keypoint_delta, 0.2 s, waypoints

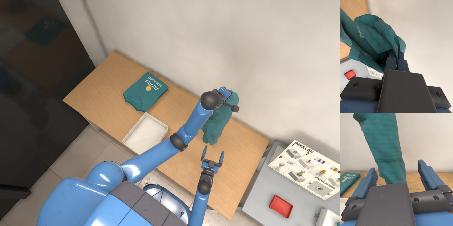R 262 1185 295, 35 6 94, 94 0 -35, 94. L 275 856 483, 53 70 48, 52 -72 47, 7. Base. Camera 2388, 0 91 42, 100 0 0

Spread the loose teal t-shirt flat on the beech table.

R479502513520501503520501480 L500499500497504497502498501 B500500500
